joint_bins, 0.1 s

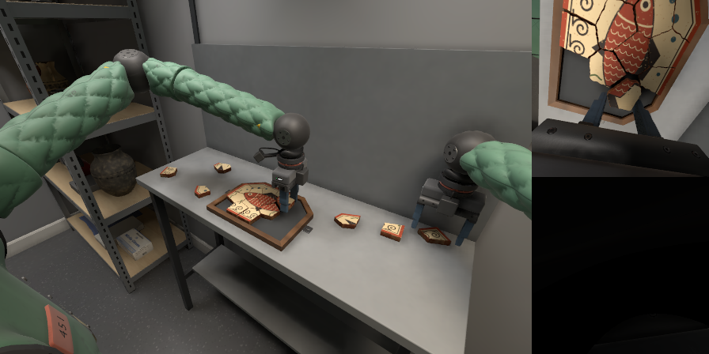R joints 105 58 -105 99 97 -87 41, 797 -404 853, 0 0 -100, -4 -100 0, 83. L joints 110 23 -107 109 -76 76 -2, 669 -62 864, 0 0 -100, 99 11 0, 46. Torso joints 473. Base. Camera 186 -370 1286, 67 54 -51, 62 -79 -2

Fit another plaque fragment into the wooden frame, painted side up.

127 128 128 128 127 129 128 192 128 128 128 128 128 128 128 83 128 128 128 128
